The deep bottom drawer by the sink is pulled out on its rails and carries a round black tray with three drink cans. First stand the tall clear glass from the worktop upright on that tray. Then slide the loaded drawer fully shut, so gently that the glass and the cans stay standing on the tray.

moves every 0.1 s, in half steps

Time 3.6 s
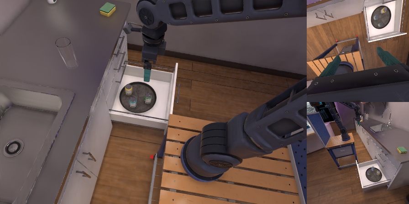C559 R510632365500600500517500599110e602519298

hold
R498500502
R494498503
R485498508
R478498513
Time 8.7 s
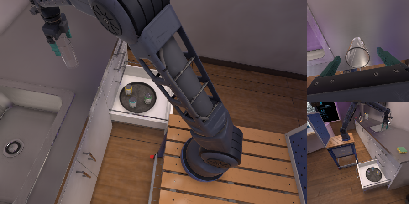C559 R414657413500600500517500599110e495548331

R498544498
R500536498
R500530498
R500522500e490508497
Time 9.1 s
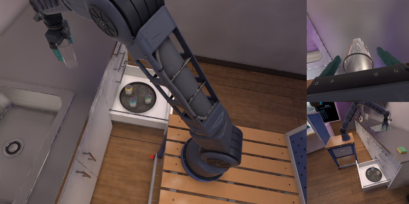C559 R414664413500600500517500599110e493549332

R500516500
hold
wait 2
R500500500500500500493
hold
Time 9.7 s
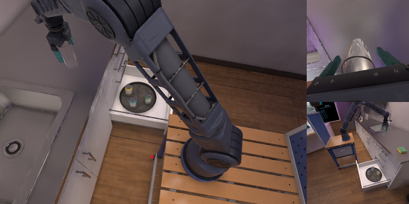C559 R414666413500600500517500599110e492550332

hold
hold
R500498500500500500493
hold
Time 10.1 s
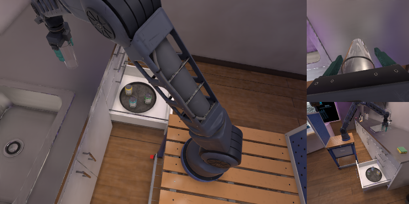C559 R414666413500600500517500599096e492550332

R500498500500500500493
hold
R500500500500500500493
hold
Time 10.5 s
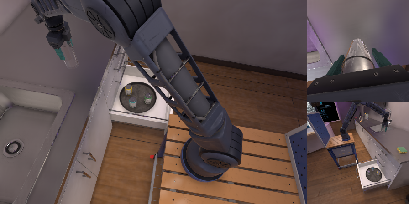C559 R414666413500600500517500599082e492550332

R500500500500500500493
hold
R500500500500500500493
hold
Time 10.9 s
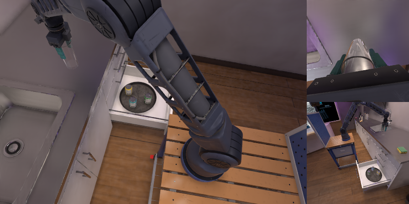C559 R414666413500600500517500599068e492550332

R500500498500500500493
hold
R500500498500500500493
hold
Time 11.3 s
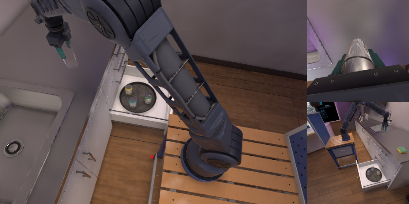C559 R414666413500600500517500599062e492550332

hold
R500500500500500500504
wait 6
R500498500
R502494500
R502490500
R500486500
R500482500
R500478500
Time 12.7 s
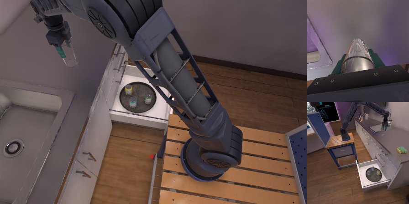C559 R414665413500600500517500599062e492550331

R500470500
R500464500
R502460502
R504456502
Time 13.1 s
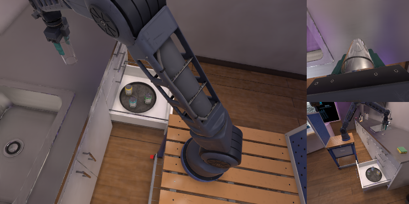C559 R414659413500600500517500599062e494548331

R509456507
R517454510
R528460518
R538464521
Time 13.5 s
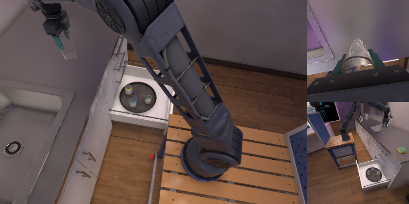C559 R417652415500600500517500599062e498546330

R547476528
R552486533
R557494540
R559496540
